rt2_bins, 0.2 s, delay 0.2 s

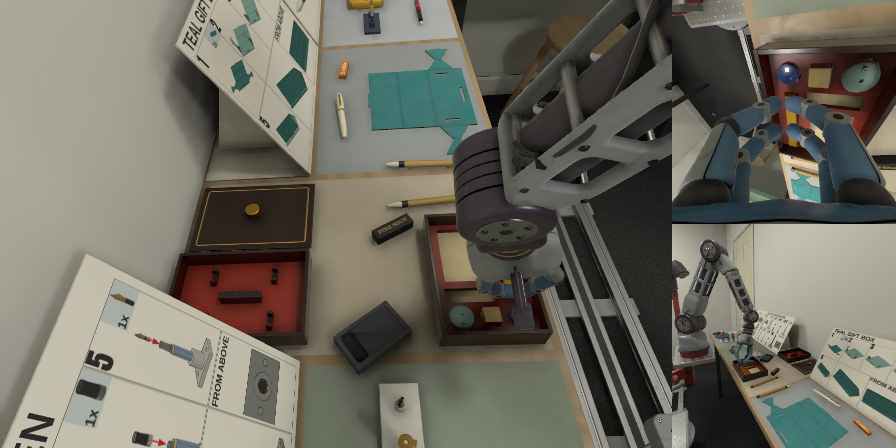R 509 -294 59, -32 -22 -92, 95 -7 -31, 2, tips 19 -9 146, 18 9 147, -18 9 146, -18 -9 147. Base. Camera 703 7 566, 6 -62 -78, -100 0 -8

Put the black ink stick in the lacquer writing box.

0 158 104 129 129 103 81 218 128 122 128 128 134 128 128 134 128 128 122 128 128 128 128
